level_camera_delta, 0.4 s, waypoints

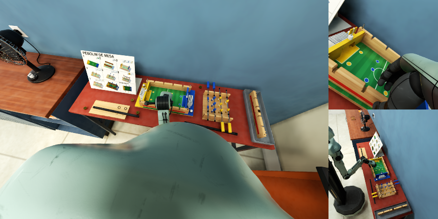R -5 698 413, -2 100 1, 19 -1 98, 36, tips 19 28 148, 31 84 150, 8 84 150, -13 48 79. Base. Head 20 62. Camera 786, 0 88 47, 100 0 0

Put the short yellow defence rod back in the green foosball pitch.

R500400500500500500501t500499500i500500500m500500500r500500499 B500500500
